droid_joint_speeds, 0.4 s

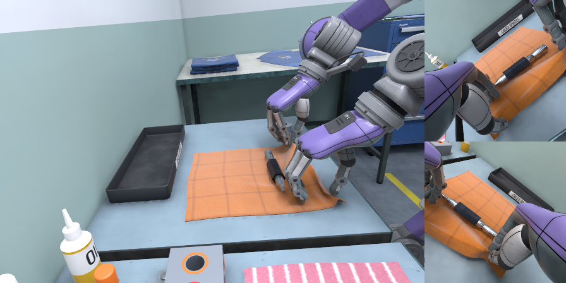R joints 72 39 -72 128 21 -85 71, 432 -49 836, -1 5 -100, 99 14 0, 0, tips 12 36 123, 17 47 124, 4 47 124, -13 47 122. L joints 56 47 -60 133 13 -81 66, 418 107 822, 5 -4 -100, -99 10 -5, 38, tips 15 -20 124, 21 -73 125, 4 -73 125, -13 -74 122. Torso joints 413. Base. Camera 564 499 1096, 5 -91 -41, -100 -2 -9

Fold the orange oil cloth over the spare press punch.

[0.00, 0.00, 0.00, 0.00, 0.00, 0.00, 0.00, 1.00, 0.000, 0.000, 0.000, 0.000, 0.000, 0.000, 0.000, 0.000, 0.000, 0.000, 0.000, 0.000, -0.04, 0.00, -0.02, -0.05, -0.05, 0.06, 0.00, 0.60, 0.000, 0.000, 0.000, 0.000, 0.000, 0.000, 0.000, 0.000, 0.000, 0.000, 0.000, 0.000, 0.000, 0.000, 0.000, 0.000]
